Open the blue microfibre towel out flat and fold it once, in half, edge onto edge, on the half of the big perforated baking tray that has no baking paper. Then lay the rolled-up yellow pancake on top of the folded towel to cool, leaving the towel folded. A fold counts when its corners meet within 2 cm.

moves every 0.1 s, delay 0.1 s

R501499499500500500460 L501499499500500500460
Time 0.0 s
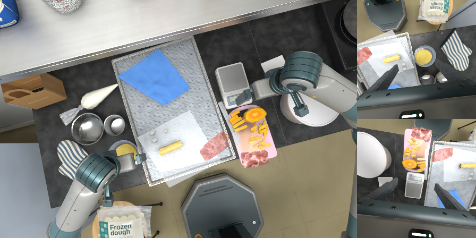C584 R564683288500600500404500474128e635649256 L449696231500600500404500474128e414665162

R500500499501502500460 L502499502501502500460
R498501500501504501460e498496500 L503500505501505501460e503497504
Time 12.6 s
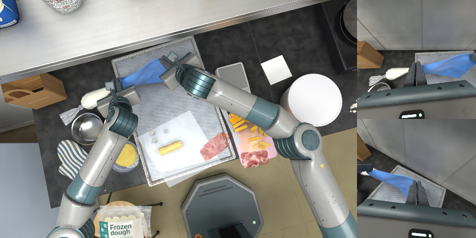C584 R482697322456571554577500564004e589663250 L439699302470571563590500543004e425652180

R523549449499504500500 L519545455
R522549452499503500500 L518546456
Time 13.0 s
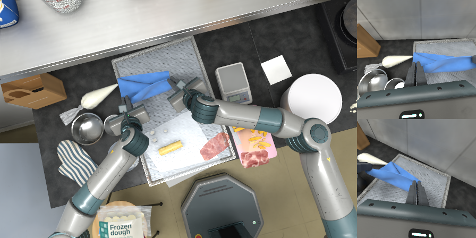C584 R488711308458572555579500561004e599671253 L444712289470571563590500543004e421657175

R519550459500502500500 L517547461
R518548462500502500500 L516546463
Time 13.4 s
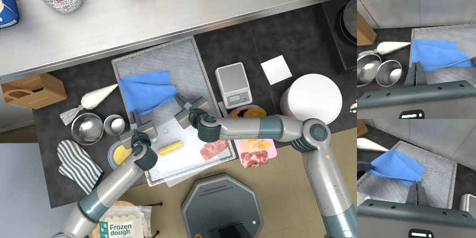C584 R495728295459572557581500559004e608684253 L450729276470572563590500543004e417667169

R511530477 L510529477e498514495
R508519485 L507519484e500507499
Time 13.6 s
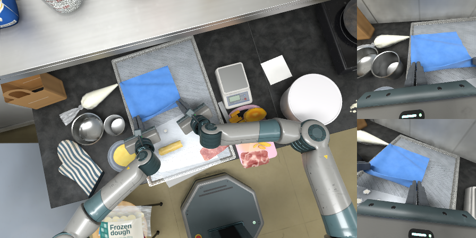C584 R497734291459572557581500558004e609689253 L452734272470572563590500543004e416669167

R505510491 Le500502500
hold
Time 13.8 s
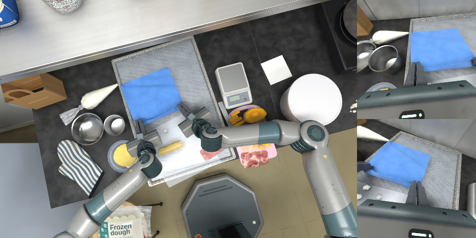C584 R497736289459572557581500558004e610689253 L452736271470572563590500543004e416670167

hold
R501500499500501500500
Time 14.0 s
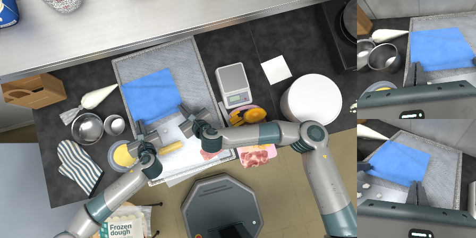C584 R498737289460572557581500558004e610690253 L452737270470572563590500543004e416670167

hold
hold
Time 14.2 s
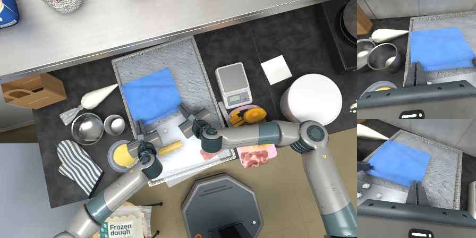C584 R498737289460572557582500558004e610691253 L452737270470572563590500543004e416670167

hold
R501493501500499500500 L500493500500499500500
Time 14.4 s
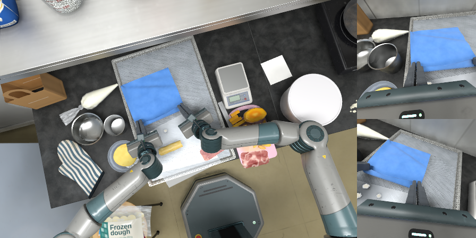C584 R498737289460572557582500558004e610691253 L452737270470572563590500543004e416670167

R501486503500498500500 L498486501500498500500
R500475506500496500500 L495475502500497500500
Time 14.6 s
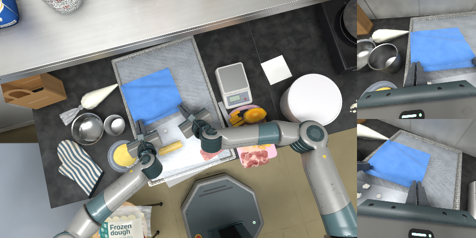C584 R498736289460572557581500558004e610690253 L452736270470572563590500543004e416670167

R499467509500495500500 L492467503500496500500
R498463513500493500500 L491464505500495501500
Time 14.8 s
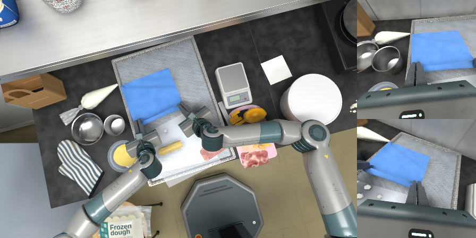C584 R497733290459572556580500560004e610689253 L451732271469572562590500545004e416668167

R496463516500492501500 L489464509500494501500
R493467525500491501500 L487467519500493500500
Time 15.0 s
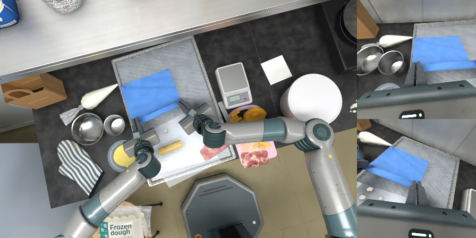C584 R497725293456572554577500564004e611683254 L449725272467572561588500547004e416664167

R488471534500490501500 L483471530500492500500
R484476544500489500500 L481477541500491500500
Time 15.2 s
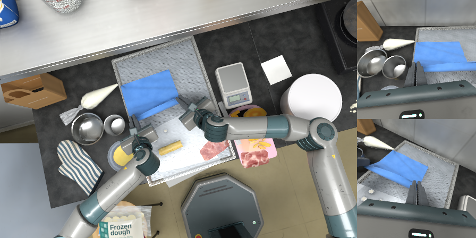C584 R495722296454572552575500567004e611682255 L447722275465572560587500550004e417663168

R480482549500489500500 L479482548500491501500
R480492550501489500500 L479492549500491501500
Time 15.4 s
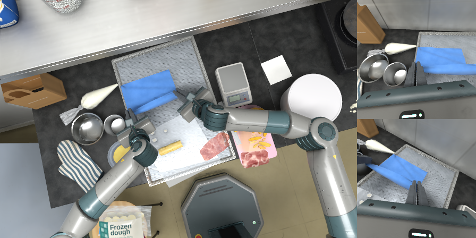C584 R491718305450573547569500572004e608677255 L443718284462572558583500555004e420661175

R482502547501489501500 L480502547500491501500
R484515543501490501500 L482514543501492501500
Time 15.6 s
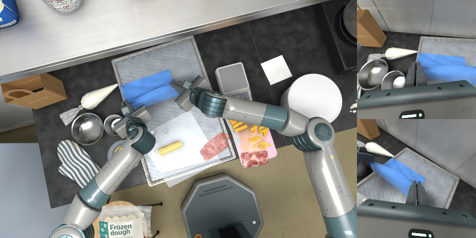C584 R488717311448573545566500575004e605676254 L440717290460572556581500558004e422661178

R485523540501490501500 L484521539501492501500
R487528534501492501500 L486525533501493501500
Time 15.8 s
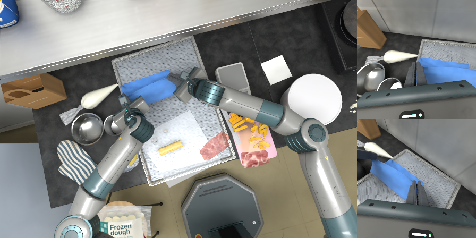C584 R485721319444572541560501580004e598678252 L437720298457572554578500563004e428663186

R490529528502493500500 L488527527501494501500e523515525
R493527520502495501500 L491525519501496501500
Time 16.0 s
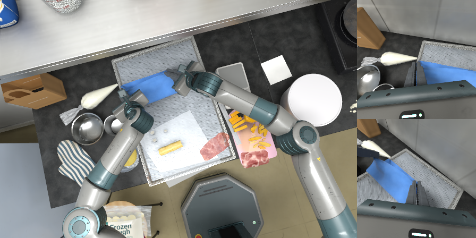C584 R483724324443572539557501582004e595678251 L435724302455572552576500565004e430664188

R496525513502496501500 L495522513501497501500
R498523508502496502500 L497520509500497500500
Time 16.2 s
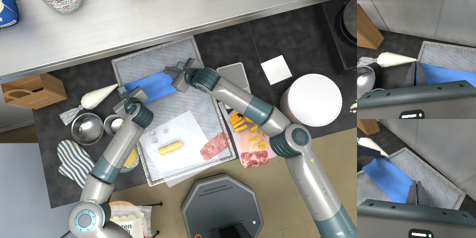C584 R481729327441572538555501584004e590680249 L433728305454572552575500566004e433666191

R500520506503497503500 L498518506500497500500
R501517504503498503500 L499514504
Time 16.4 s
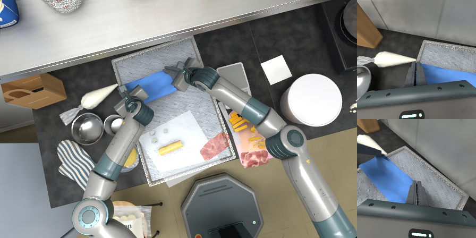C584 R480733329439570537553500585004e586683247 L432732307453572551573500568004e435669194

R501512502502498503500 L500511503
R501506500
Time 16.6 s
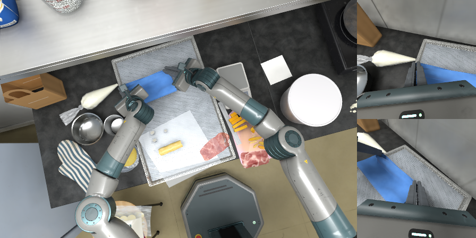C584 R480736330438569537552500586004e586685247 L432734308453572551573500568004e436670194

L500502500
R502500498
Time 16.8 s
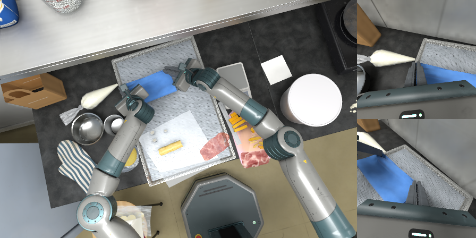C584 R480737330437568537551500586004e586686247 L432735308453572551573500568004e436670195

hold
hold
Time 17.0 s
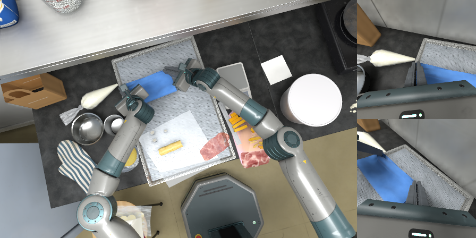C584 R480737330437568537551500586004e586686247 L432735308453572551573500568004e436670195

hold
hold
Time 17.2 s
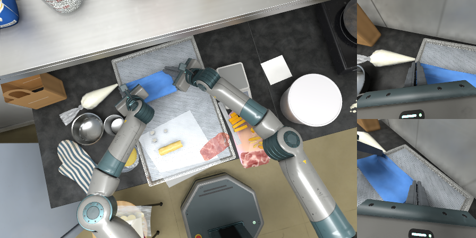C584 R480737330437568537551500586004e586686247 L432735308453572551573500568004e436670195

L500498499
hold
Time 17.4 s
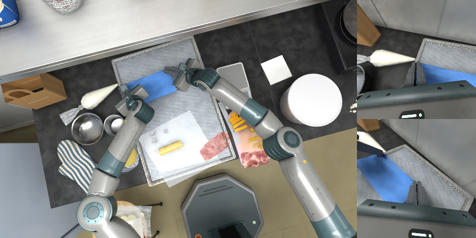C584 R480737330437568537551500586004e586686247 L432735308453572551573500568004e436670195

hold
R502498498501500500529 L500499499500500500523
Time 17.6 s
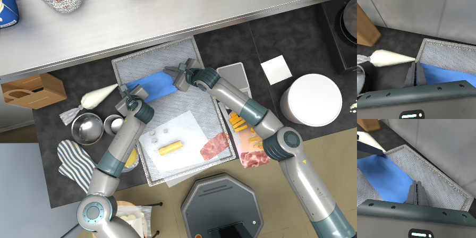C584 R480737330437568537551500586004e586686247 L432735308453572551573500568004e436670195

hold
hold
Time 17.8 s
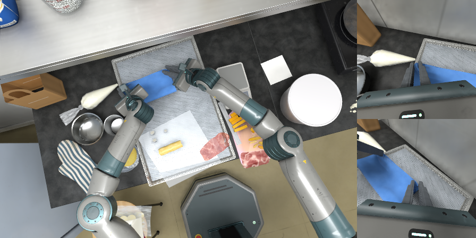C584 R480737330437568537551500586033e586686247 L432735308453572551573500568027e436671194

R502498497500500500500
hold
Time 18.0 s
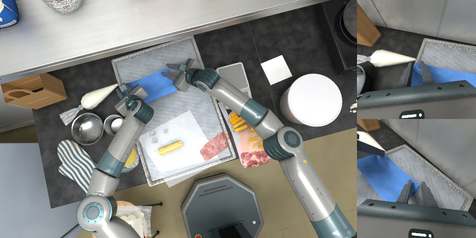C584 R480737330437568538551500586033e586686247 L432735308453572551573500568027e436671194

hold
R503495498 L502495498
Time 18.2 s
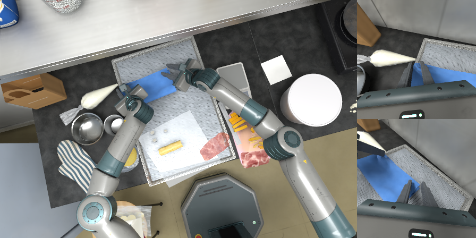C584 R480737330437568537551500586033e586686247 L432735308453572551573500568027e436671194

R505489498 L504489497
R508479497 L506480496
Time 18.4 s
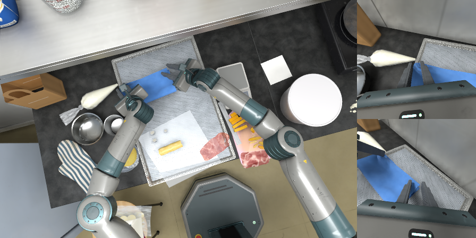C584 R480736330437568537551500586033e587686247 L432734308453572551573500568027e436670194

R511469495 L508470494
R512462492 L509462492
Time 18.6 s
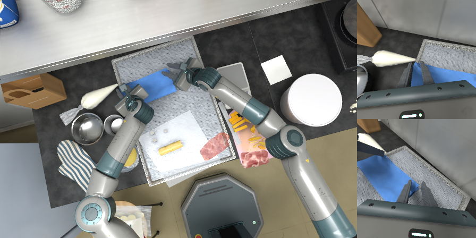C584 R482732329437568538551500586033e590684249 L433731307453572551573500568027e435668194

R511459490 L509459489
R510462485500498500500 L506459487
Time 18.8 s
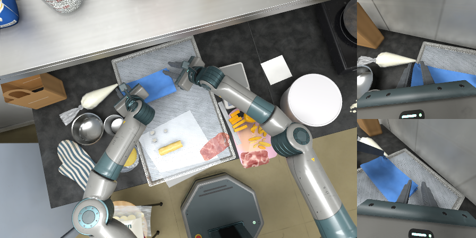C584 R483726328437568538551500586033e594682251 L434724306453572551573500568027e434665193

R509467477500495501500 L501461483500502501500
R509471464501490502500 L494462478500505500500
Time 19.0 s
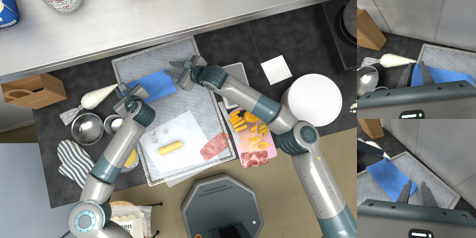C584 R485720326436568537550500587033e598679252 L435718304453572551573500568027e433662191

R510474449501485504500 L487461472500510500500e472480466
R512476436502479505500 L478459465500513500500
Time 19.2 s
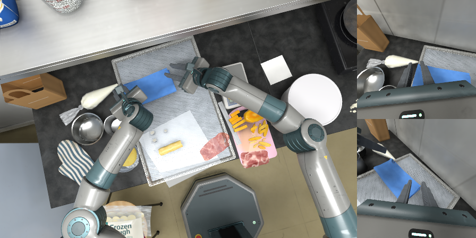C584 R486717321434567534546500589033e601679253 L434714301454572552575500566027e431661189

R512478426502475506500 L472459460500517500500
R513482423502473506500 L468460457500519500500
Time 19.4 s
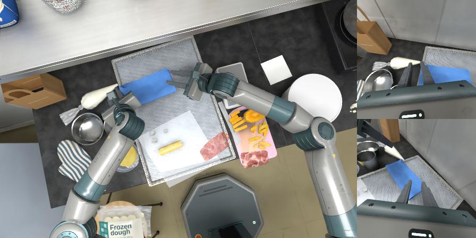C584 R487713311429565528536500593033e609680255 L430707296458572556580500560027e425657182

R512486424501473506500 L465460455500520500500
R512492427500474506500 L464463455500521500500
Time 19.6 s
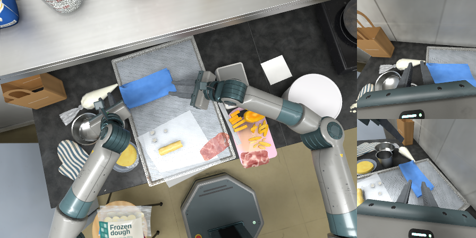C584 R490710296423562515519499598033e620684255 L423700287466572561587500549027e416654166

R512497430500475506500 L464464457500521500500
R512503432499476506500 L466468460500520500500
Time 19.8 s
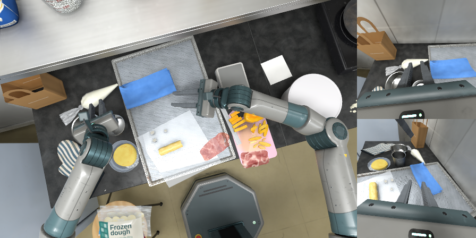C584 R492709285420559505505499600033e625687255 L417694280473572564592500538027e411653155

R511507432499476506500e518524494 L469471464500518500500
R511511433499477505500 L474477470500515500500
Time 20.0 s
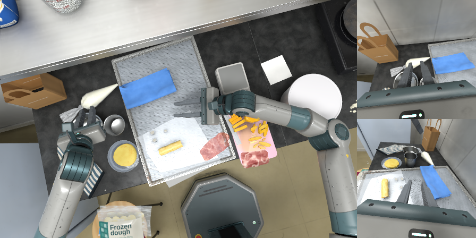C584 R494710275418557494493499600033e629690254 L412690274480572567596500528027e408653146

R511513434499477505500 L481482477500511500500
R510514438498478505500 L489489485500508500500
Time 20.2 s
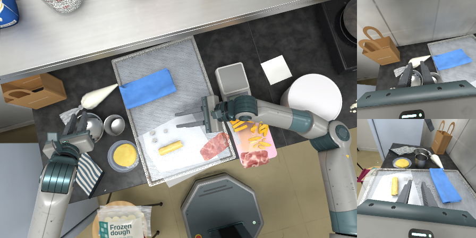C584 R495712264418555484481499598033e631694253 L408687269485572568598500521027e407654140

R510514444498480505500 L494493492
R508512453498484504500
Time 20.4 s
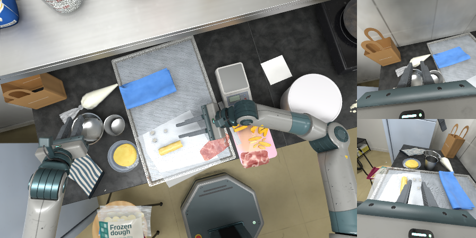C584 R497715255419553475470500595033e633698252 L407685268487572569598500518027e407654138

R506509464499488503500
R504506476499492502500
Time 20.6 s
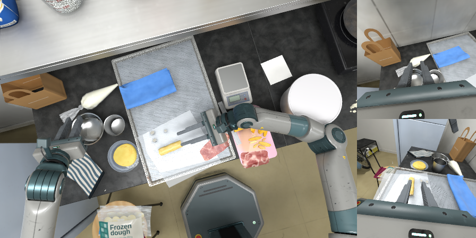C584 R498716250420551469464500593033e633700251 L407685268488572569598500518027e407654138

hold
hold
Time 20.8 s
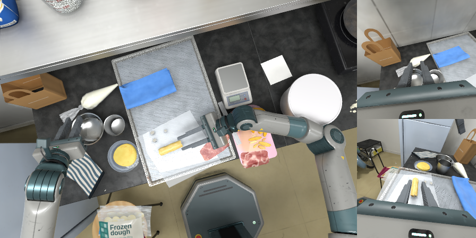C584 R498717246420550466460500592033e633702250 L406685268488572569598500518027e407654138

hold
hold
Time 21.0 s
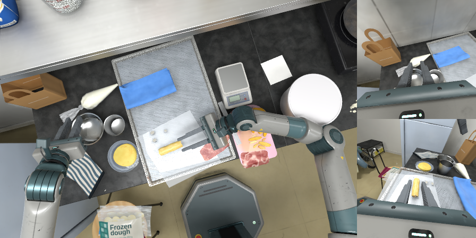C584 R499718246421550465459500591033e633703250 L406685268488572569598500518027e407654138

hold
hold
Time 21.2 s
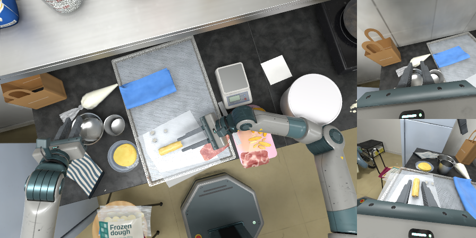C584 R499718246421550465459500591033e633703250 L406685268488572569598500518027e407654138

R501499500
hold
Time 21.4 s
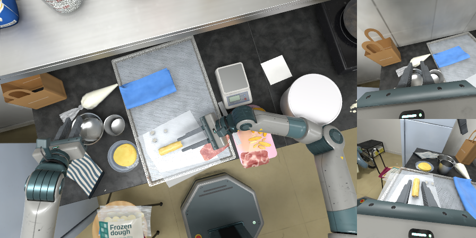C584 R499718246421550465459500591033e633703250 L406685268488572569598500518027e407654138

R500499501
L502498499
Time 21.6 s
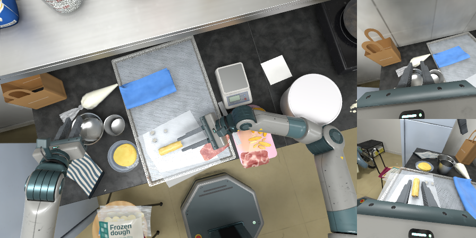C584 R498718246421550465459500591033e633703250 L406685268488572569598500518027e407654138

hold
R501499499
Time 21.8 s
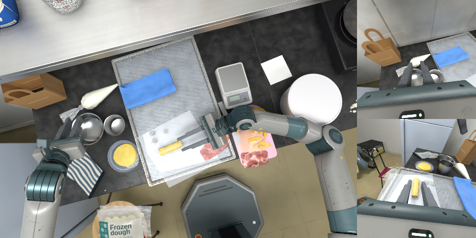C584 R498718246421550465459500591033e632703250 L406685268488572568598500518027e407654138

hold
hold
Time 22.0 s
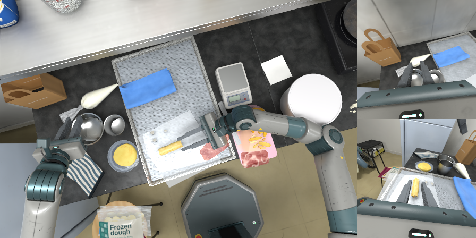C584 R498718246421550465459500591033e632703250 L407685268488572569598500518027e407654138

L506501503500499500540
L510504507500499500540
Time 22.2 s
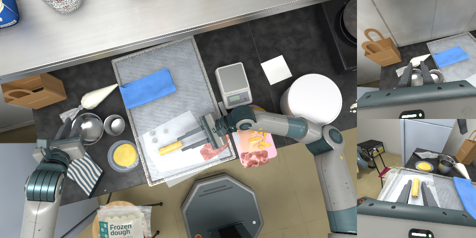C584 R498718246421550465459500591033e632703250 L407685268488572569598500518027e407654138

L519509513500498500540
L526514520500497500540e506499524
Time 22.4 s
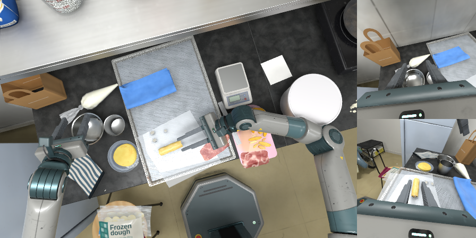C584 R498718246421550465459500591033e633703250 L409686270487572568598500519075e407654140

L535519527500496500535e510498536
L542524533500495500500e513499542
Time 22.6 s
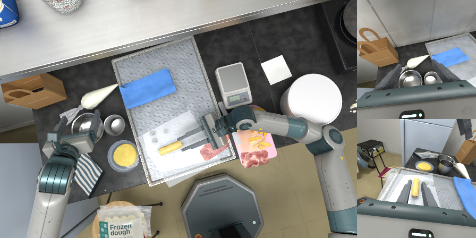C584 R498718246421550465459500591033e633703250 L412689272486572568598500520110e407654142

L549528539500495500500
L553531543500494500500
